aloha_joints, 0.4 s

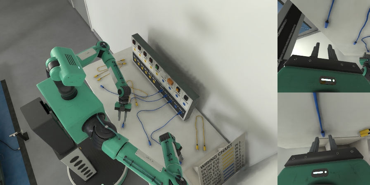R joints 69 76 -111 117 34 -87 141, 408 -542 832, 10 -64 -76, 99 16 0, 34. L joints 77 18 -107 118 98 -47 -49, 280 -88 909, -48 -42 -77, 66 -75 0, 30. Torso joints 692. Base. Camera -26 -627 2127, 37 43 -82, 77 -64 0
[1.336, 0.317, -1.871, 2.051, 1.714, -0.824, -0.861, 0.27, 1.199, 1.319, -1.935, 2.045, 0.588, -1.515, 2.465, 0.31, 0.692, 0.000, 0.000, 0.000]

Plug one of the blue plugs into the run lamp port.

[1.336, 0.317, -1.871, 2.052, 1.714, -0.823, -0.861, 0.27, 1.182, 1.305, -1.937, 2.028, 0.581, -1.502, 2.477, 0.26, 0.692, 0.000, 0.000, 0.000]
